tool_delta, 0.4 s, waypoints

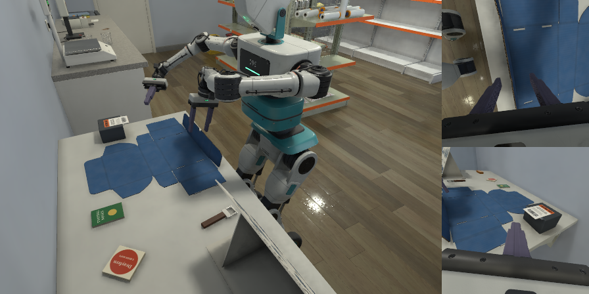R -404 632 1311, -19 35 -92, -98 0 20, 0. L -114 657 1073, -22 97 -12, -85 -25 -46, 70. Base. Camera 1522, -1 58 81, 100 1 0

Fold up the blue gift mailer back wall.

R455500517500500500500 L500488547
